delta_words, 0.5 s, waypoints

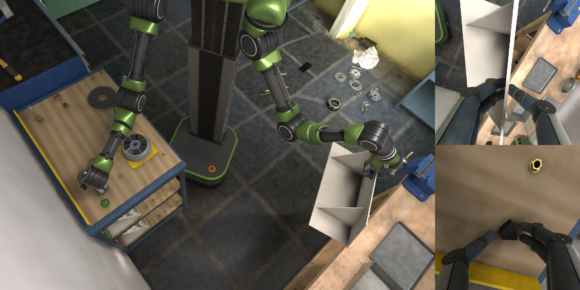R -457 1288 404, 0 100 0, 91 0 -41, 39, tips 0 -28 145, 12 27 146, -12 27 147. L 645 937 367, 21 97 -9, 89 -23 -39, 0, tips 0 6 145, 12 -8 146, -12 -8 146. Base. Camera 2176, 6 89 45, 100 -7 0

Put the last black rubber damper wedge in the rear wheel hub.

R down 1 tipaway 0 close 10t500505500i500495500m500495500 L up 1t500478487i500520489m500521488 B500500500
